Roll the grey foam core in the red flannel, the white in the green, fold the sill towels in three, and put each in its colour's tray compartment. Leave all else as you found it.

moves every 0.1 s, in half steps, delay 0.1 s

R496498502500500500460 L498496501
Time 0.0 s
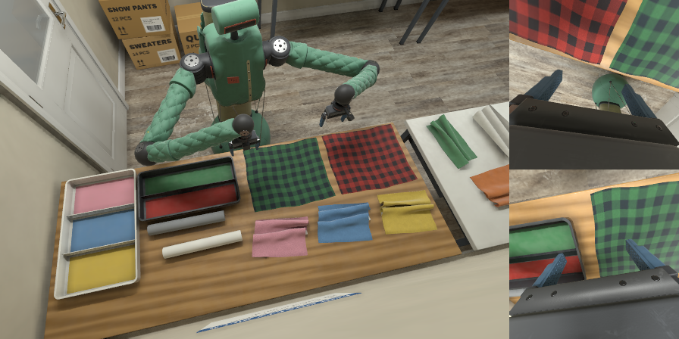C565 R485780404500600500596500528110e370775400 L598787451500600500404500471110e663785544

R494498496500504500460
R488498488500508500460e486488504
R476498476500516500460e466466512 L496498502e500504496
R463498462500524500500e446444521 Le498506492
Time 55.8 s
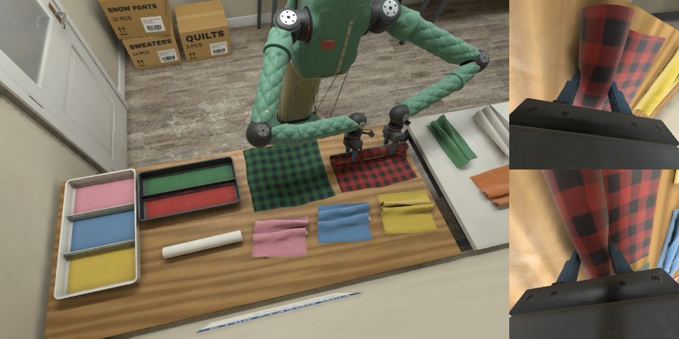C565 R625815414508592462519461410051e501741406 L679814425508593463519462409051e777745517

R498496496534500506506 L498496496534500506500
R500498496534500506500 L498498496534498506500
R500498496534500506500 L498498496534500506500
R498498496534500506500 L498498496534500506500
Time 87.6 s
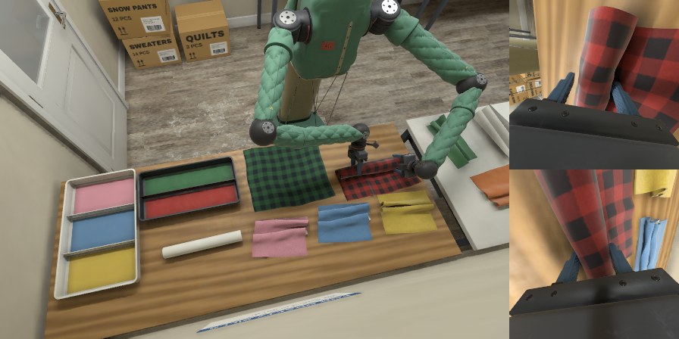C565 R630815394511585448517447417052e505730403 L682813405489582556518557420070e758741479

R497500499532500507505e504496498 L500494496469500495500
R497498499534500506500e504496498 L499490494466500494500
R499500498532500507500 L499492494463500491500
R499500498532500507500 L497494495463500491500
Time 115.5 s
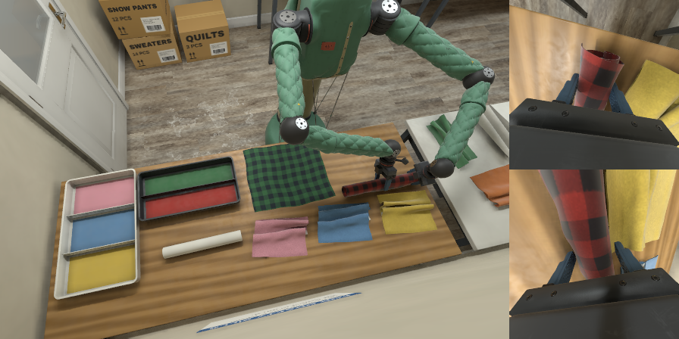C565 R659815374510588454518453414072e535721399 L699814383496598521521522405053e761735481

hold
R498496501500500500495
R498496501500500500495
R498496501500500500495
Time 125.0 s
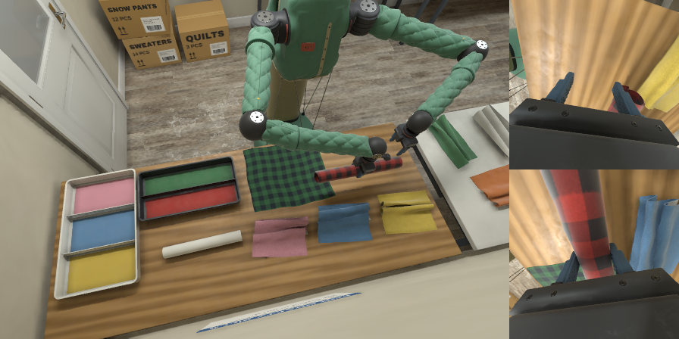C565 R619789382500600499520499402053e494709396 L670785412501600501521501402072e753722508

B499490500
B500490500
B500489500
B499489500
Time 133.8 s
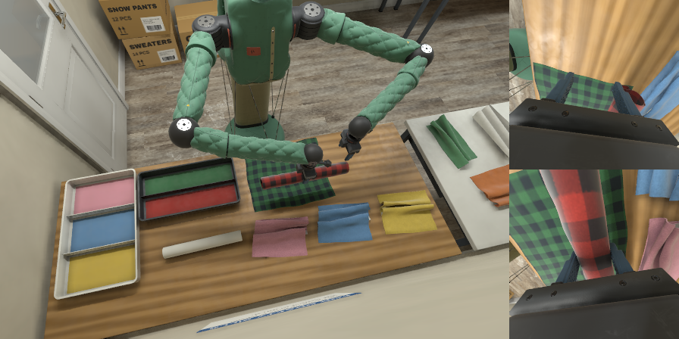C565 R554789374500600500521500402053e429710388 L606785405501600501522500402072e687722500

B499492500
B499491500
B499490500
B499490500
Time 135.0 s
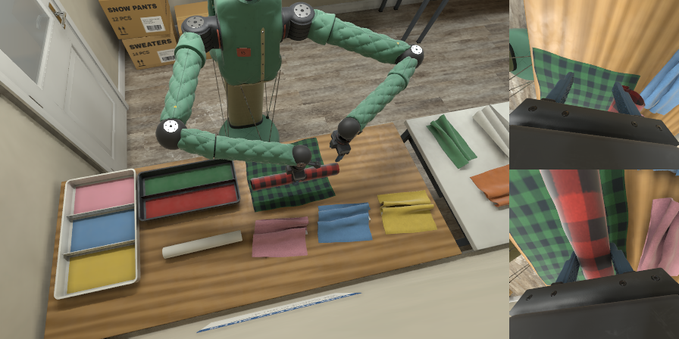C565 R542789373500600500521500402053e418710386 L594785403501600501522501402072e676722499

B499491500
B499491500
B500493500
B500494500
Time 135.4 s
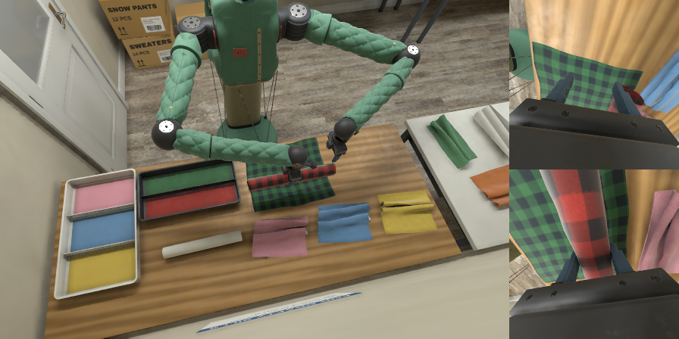C565 R538789372500600500521500402053e413710386 L590785403501600501522501402072e671722499

B500495500
B499496500
B500497500
hold
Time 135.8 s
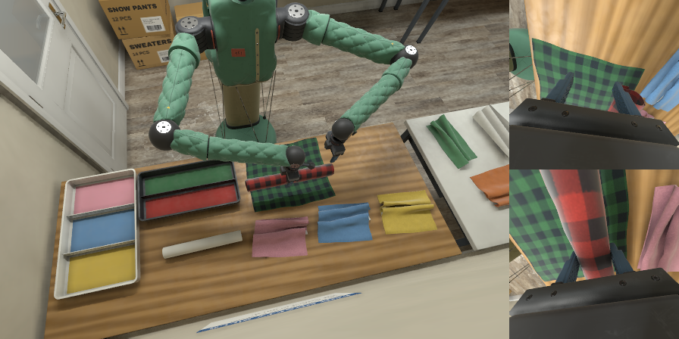C565 R536789372500600500521500402053e412710386 L588785402501600501522501402072e669722499

hold
hold
hold
hold
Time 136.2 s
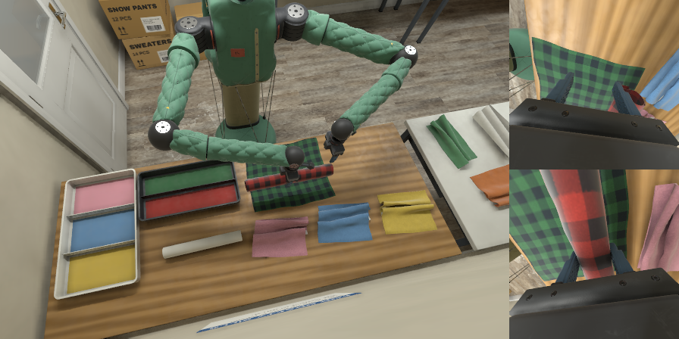C565 R536789372500600500521500402053e411710385 L587785402501600501522501402072e669722498

hold
R484496499
R468496497
R444494493
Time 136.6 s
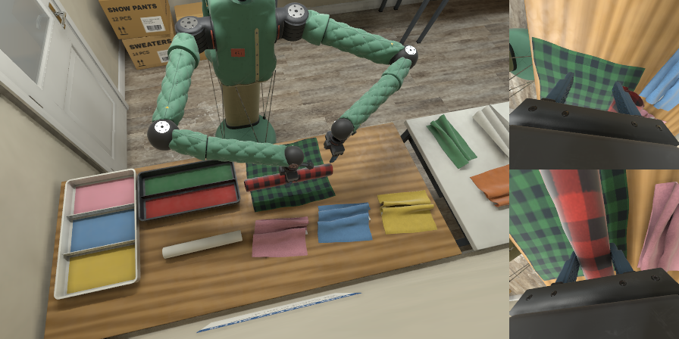C565 R534789372500600500521500402053e411710385 L587785402501600501522501402072e669722498

R428494492
R410494487
R402494484
R397494482
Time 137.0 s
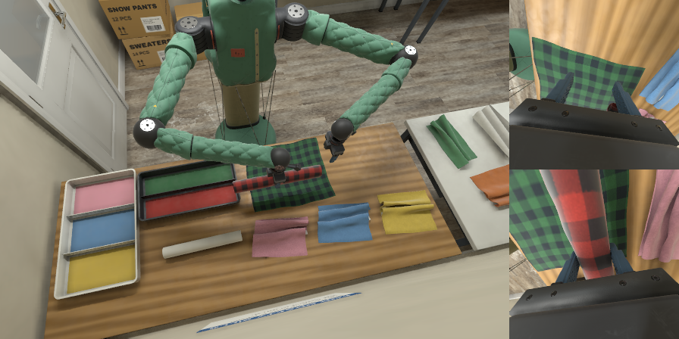C565 R516788369501600500521500402053e393709388 L587785402501600501522501402072e669722498

R398496484e420498522
R398494486e425496524
R397492488e422498527
R399494487e425504528
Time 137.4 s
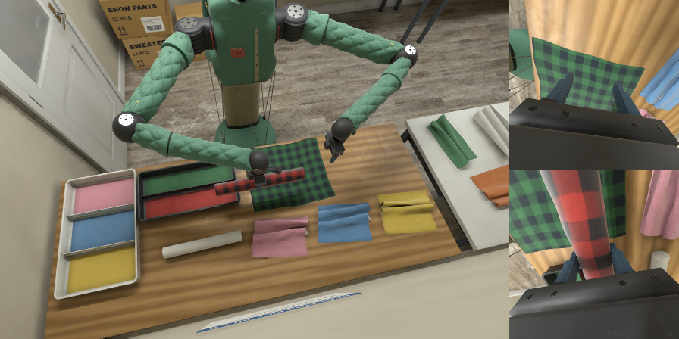C565 R498788366501600500521500402053e379708392 L587785402501600501522501402072e669722499

R400492480e428500531 Le495496489
R399498481e429504533
R398502484e431510537
R402492484e435502537
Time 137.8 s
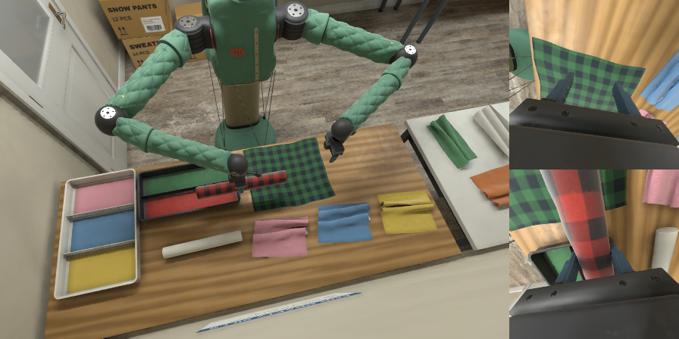C565 R478787362501600500521500402053e361708400 L587785402501600501522501402072e669722499

R403496486e439506539 Le494506487
R399492483e437502540
R391500485e437504545
R394504485e442508545 Le495506489
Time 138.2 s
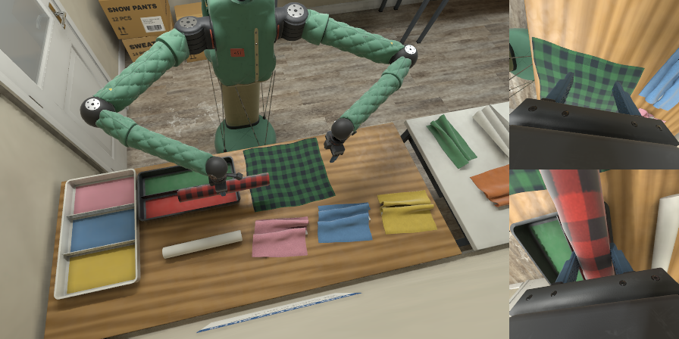C565 R458787358501600500521500402053e346707409 L587785402501600501522501402072e669722499

R396500485e445508543
R401496482e454502539
R398510486e453510542
R398508486e454510543
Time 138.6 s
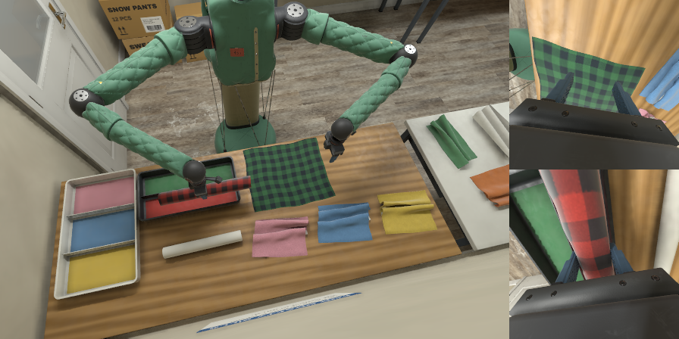C565 R436788355501600500521500402053e332707420 L587785402501600501522501402072e669721499

R405510489e462508537
R423526492
R446538492
R471542494
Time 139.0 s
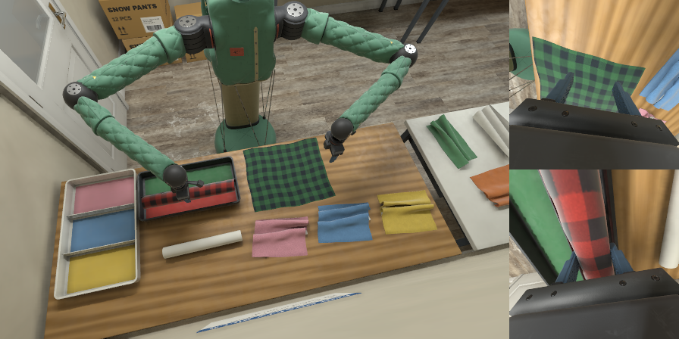C565 R419792352501600500521500402053e323709430 L587785402501600501522501402072e669721499

R490534498
R501516502
hold
hold
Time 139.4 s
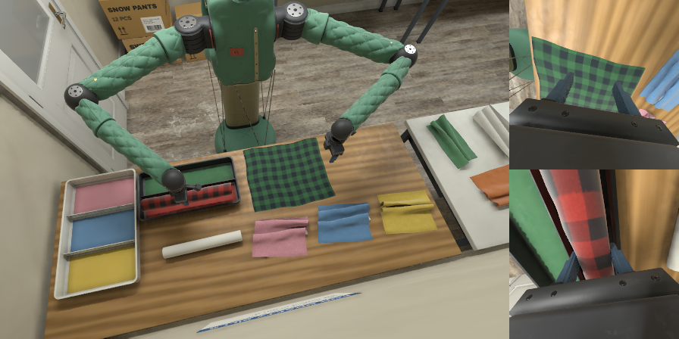C565 R416799351500600500521500402053e322712431 L587785402501600501522501402072e669721498

hold
R501498502
R503498501
R504498503
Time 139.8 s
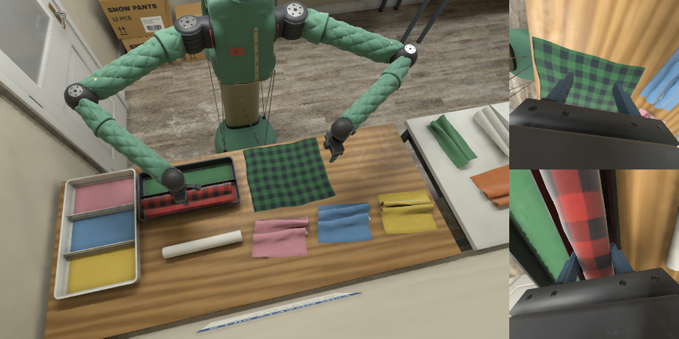C565 R416799352501600500521500402053e322712431 L587785402501600501522501402072e669721499

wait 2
R501496502
hold
R499500503e507516492 Le498514490
R496508506
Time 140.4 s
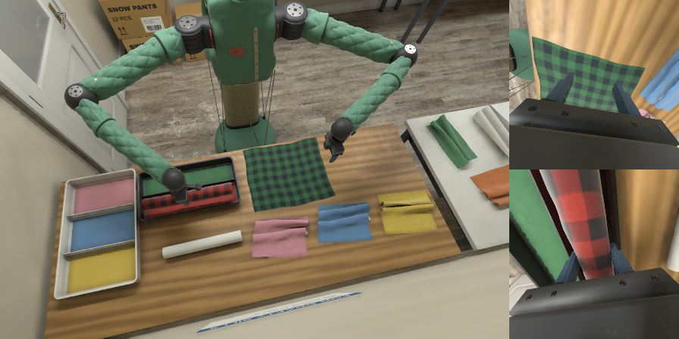C565 R417799352501600500521500402053e322712430 L587785402501600501522501402072e669721499

R493520510
R491528509
R491542509
R494546505
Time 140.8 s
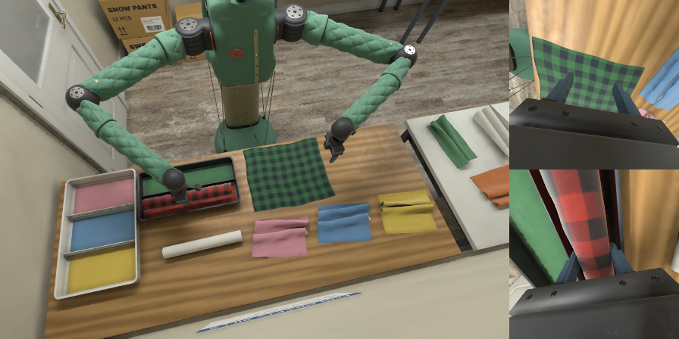C565 R416803353500600500521500402053e321715431 L587785402501600501522501402072e669722499

R499540503
R499530503
R499514503
hold
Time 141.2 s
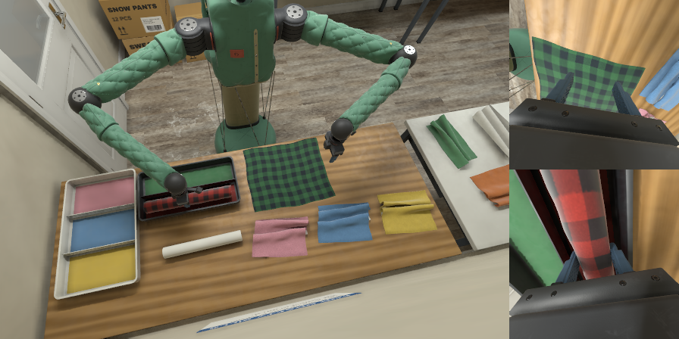C565 R415812353501600500521500402053e322718431 L587785402501600501522501402072e669722499

hold
hold
R501498502
hold
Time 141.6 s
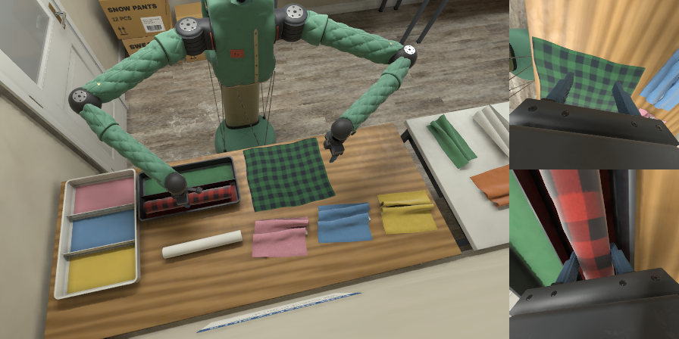C565 R415812353501600500521500402053e322718431 L587785402501600501522501402072e669722499

hold
R501500502
R501502502
R501504502
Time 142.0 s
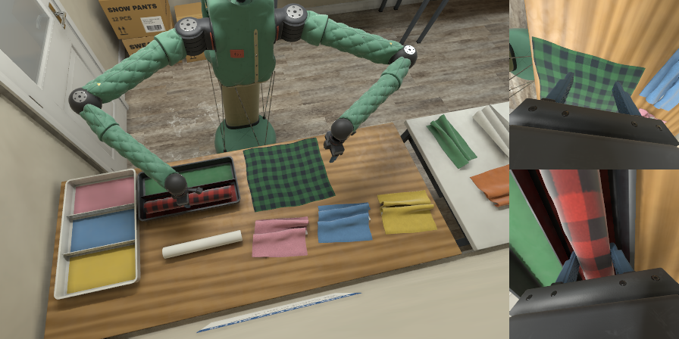C565 R415813353501600500521500402053e322719431 L587785402501600501522501402072e669722499

R501506502
R501506502
R502506504
R499496503
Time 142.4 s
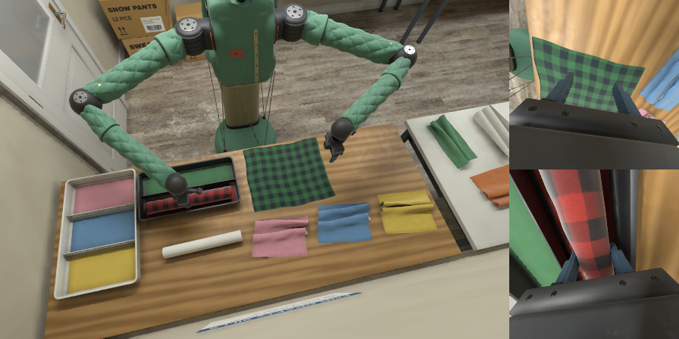C565 R415814353501600500521500402053e322719430 L587785402501600501522501402072e669722499

hold
hold
hold
hold
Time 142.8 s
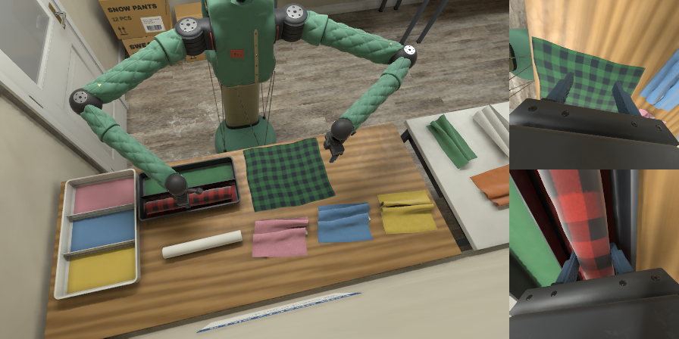C565 R415814353501600500521500402053e322719431 L587785402501600501522501402072e669722498

hold
R501496502
R501496502500500500515
hold
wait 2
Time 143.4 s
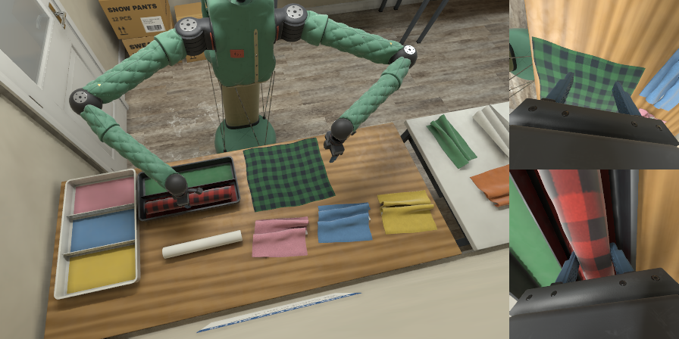C565 R415814353501600500521500402063e322719431 L587785402501600501522501402072e669722499

hold
hold
hold
R499492503
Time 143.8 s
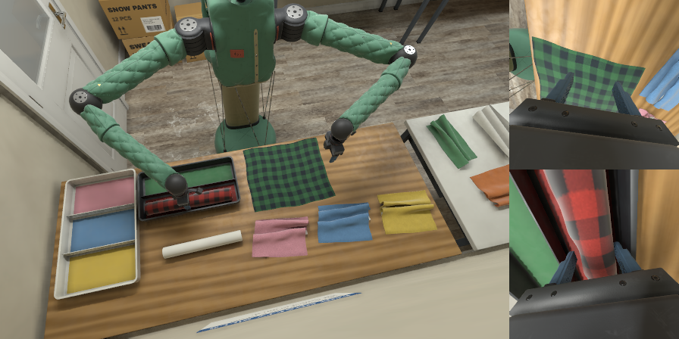C565 R415814353501600500521500402068e322719431 L587785402501600501522501402072e669722499

R499482503
R501468502
R501456502
R501452502
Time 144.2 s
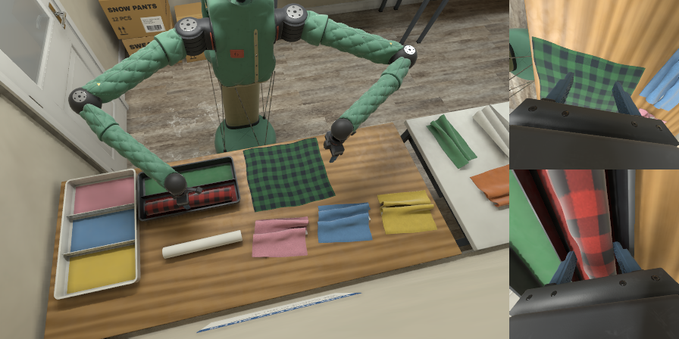C565 R415811353501600500521500402068e322718431 L587785402501600501522501402072e669722499

R501454502
R501462502
R501472502
R501484502
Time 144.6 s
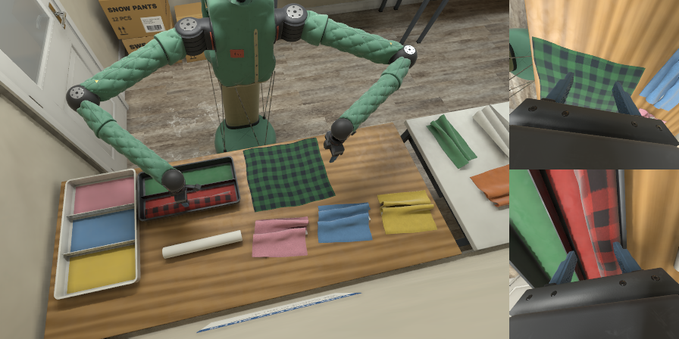C565 R415802353501600500521500402068e320716432 L587785402501600501522501402072e669722499

hold
R499496503498500501500
hold
hold
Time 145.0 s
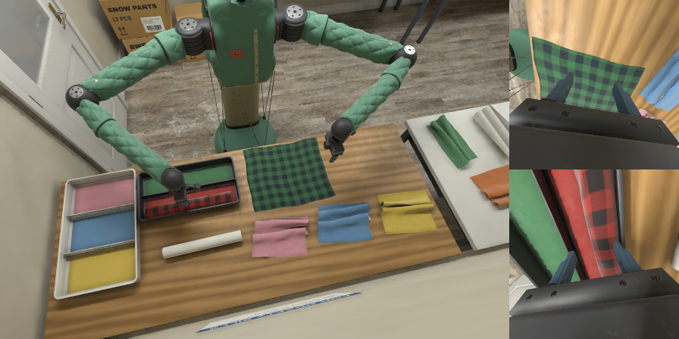C565 R415801353500600500521500402068e320716433 L587785402501600501522501402072e669722499

R501498502
hold
R503496496
R507490486
R515480471
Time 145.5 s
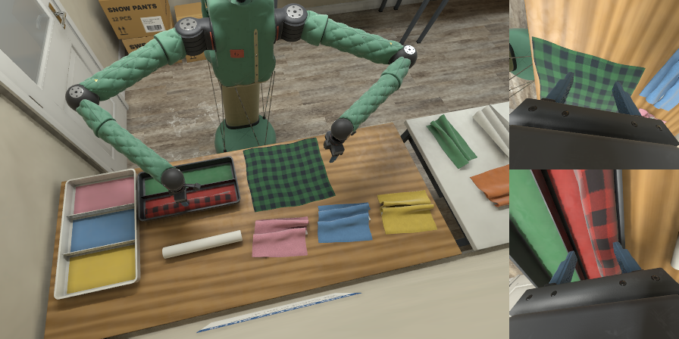C565 R415801353500600500521500402068e320716432 L587785402501600501522501402072e669722499

R525468453e542490454
R533462434e556488441
R542466419500498500500e566490434
R543478416e573500430
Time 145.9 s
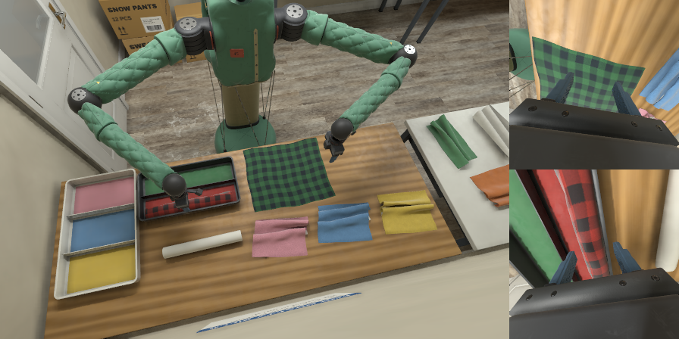C565 R419796343500600500521500402068e327713425 L587785402501600501522500402072e669722499

R544484411e581502432
R544492409e583508432
R542498410e588510433 Le495502489
R542504410498498501500e595514434
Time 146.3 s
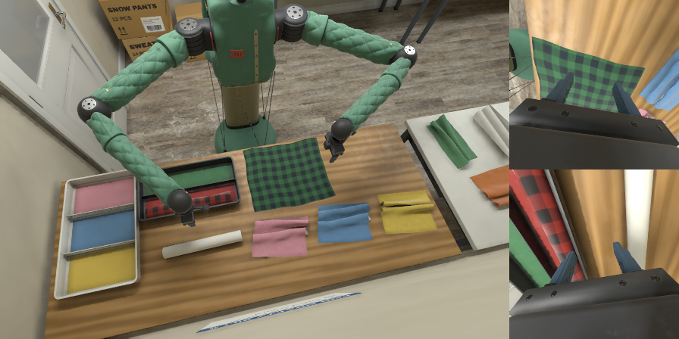C565 R428793325500600500522500402068e340713413 L587785402501600501522501402072e669722499

R543504407
R539516418
R529532435
R516546459
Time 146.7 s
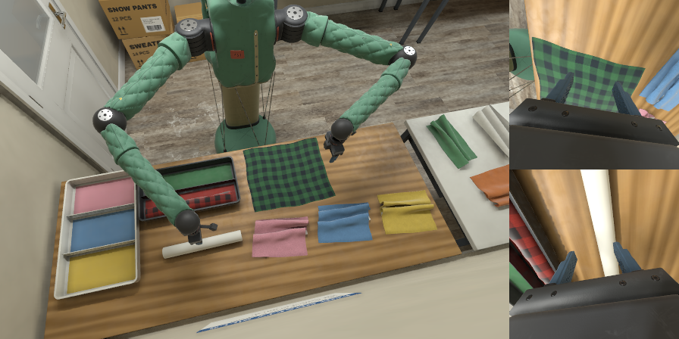C565 R437795306500600501523500403068e357715402 L587785402501600501522501402072e669723499

R505544482
R498532496
hold
hold
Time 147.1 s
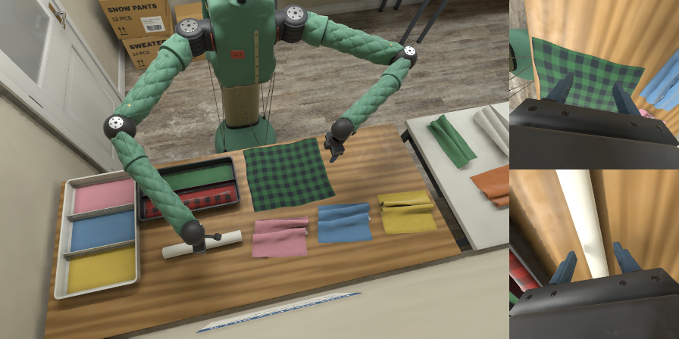C565 R439804300500600500523500403068e363719399 L587785402501600501522501402072e669723499

hold
R499498503
hold
hold
R495496503
